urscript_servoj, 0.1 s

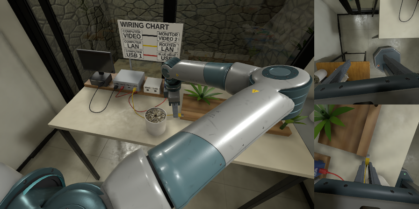R joints 110 56 -119 109 -89 80 -41, 564 -391 849, 1 -14 -99, -100 -3 0, 13. L joints -5 128 20 124 129 -79 39, 403 381 1087, 0 0 -100, 0 -100 0, 128. Torso joints 605. Base. Camera 46 -344 1397, 72 7 -69, 9 -100 0
servoj([1.9137, 0.9827, -2.0831, 1.9042, -1.5610, 1.4002, -0.7167]) # right
rq_move(228) # right
servoj([-0.0823, 2.2320, 0.3465, 2.1660, 2.2440, -1.3827, 0.6776]) # left
rq_move(0) # left
set_torso([0.605])
set_base([0.000, 0.000, 0.0000])

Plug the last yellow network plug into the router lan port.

servoj([1.9665, 0.9446, -2.0523, 1.9131, -1.5247, 1.4240, -0.9767]) # right
rq_move(254) # right
servoj([-0.0828, 2.2322, 0.3470, 2.1643, 2.2448, -1.3834, 0.6766]) # left
